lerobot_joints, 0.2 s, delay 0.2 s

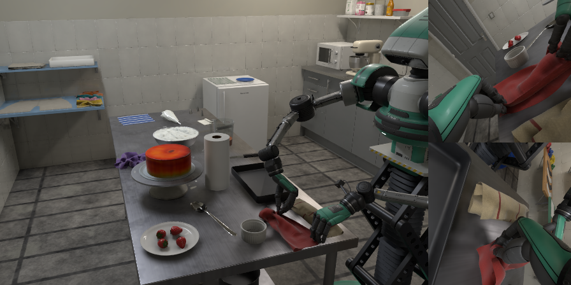R joints 69 33 -91 71 110 -62 -130, 501 -78 865, 40 25 -88, -81 54 -22, 0, tips 13 40 125, 21 51 126, 4 49 126, -13 47 122, -28 49 109. L joints 28 44 -64 111 -13 -58 82, 476 113 865, 34 -8 -94, -94 -3 -33, 0, tips 13 -39 126, 21 -51 126, 5 -49 126, -12 -47 122, -28 -49 109. Torso joints 352. Base. Camera 1144 1024 1594, -31 -89 -34, -94 33 -1
{"right_j1.pos": 69.4, "right_j2.pos": 32.5, "right_j3.pos": -90.7, "right_j4.pos": 71.3, "right_j5.pos": 110.4, "right_j6.pos": -62.1, "right_j7.pos": -130.2, "right_grip.pos": 0, "right_thumb_x.pos": 13.3, "right_thumb_y.pos": 40.3, "right_thumb_z.pos": 124.9, "right_index_x.pos": 20.8, "right_index_y.pos": 51.4, "right_index_z.pos": 125.9, "right_middle_x.pos": 3.7, "right_middle_y.pos": 48.7, "right_middle_z.pos": 126.0, "right_ring_x.pos": -12.5, "right_ring_y.pos": 47.2, "right_ring_z.pos": 121.8, "right_little_x.pos": -27.8, "right_little_y.pos": 49.4, "right_little_z.pos": 109.5, "left_j1.pos": 27.5, "left_j2.pos": 44.4, "left_j3.pos": -64.4, "left_j4.pos": 110.8, "left_j5.pos": -13.2, "left_j6.pos": -57.7, "left_j7.pos": 82.5, "left_grip.pos": 0, "left_thumb_x.pos": 13.1, "left_thumb_y.pos": -38.8, "left_thumb_z.pos": 126.2, "left_index_x.pos": 21.4, "left_index_y.pos": -51.1, "left_index_z.pos": 125.8, "left_middle_x.pos": 4.6, "left_middle_y.pos": -49.3, "left_middle_z.pos": 126.0, "left_ring_x.pos": -12.5, "left_ring_y.pos": -47.1, "left_ring_z.pos": 121.7, "left_little_x.pos": -28.0, "left_little_y.pos": -49.3, "left_little_z.pos": 108.9, "t1.pos": 351.7, "forward.pos": 0.0, "left.pos": 0.0, "turn_left.pos": 0.0}

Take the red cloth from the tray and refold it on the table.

{"right_j1.pos": 69.5, "right_j2.pos": 32.7, "right_j3.pos": -90.7, "right_j4.pos": 71.4, "right_j5.pos": 110.5, "right_j6.pos": -62.2, "right_j7.pos": -130.2, "right_grip.pos": 42, "right_thumb_x.pos": 15.4, "right_thumb_y.pos": 18.6, "right_thumb_z.pos": 124.5, "right_index_x.pos": 21.2, "right_index_y.pos": 74.7, "right_index_z.pos": 125.3, "right_middle_x.pos": 3.6, "right_middle_y.pos": 73.6, "right_middle_z.pos": 124.8, "right_ring_x.pos": -12.8, "right_ring_y.pos": 73.1, "right_ring_z.pos": 122.3, "right_little_x.pos": -28.5, "right_little_y.pos": 72.6, "right_little_z.pos": 109.6, "left_j1.pos": 27.5, "left_j2.pos": 44.6, "left_j3.pos": -64.4, "left_j4.pos": 110.8, "left_j5.pos": -13.2, "left_j6.pos": -57.5, "left_j7.pos": 82.5, "left_grip.pos": 37, "left_thumb_x.pos": 15.2, "left_thumb_y.pos": -19.7, "left_thumb_z.pos": 124.4, "left_index_x.pos": 20.3, "left_index_y.pos": -73.1, "left_index_z.pos": 126.0, "left_middle_x.pos": 3.9, "left_middle_y.pos": -69.5, "left_middle_z.pos": 125.0, "left_ring_x.pos": -12.7, "left_ring_y.pos": -69.3, "left_ring_z.pos": 121.9, "left_little_x.pos": -28.6, "left_little_y.pos": -71.8, "left_little_z.pos": 109.5, "t1.pos": 351.7, "forward.pos": 0.0, "left.pos": 0.0, "turn_left.pos": 0.0}
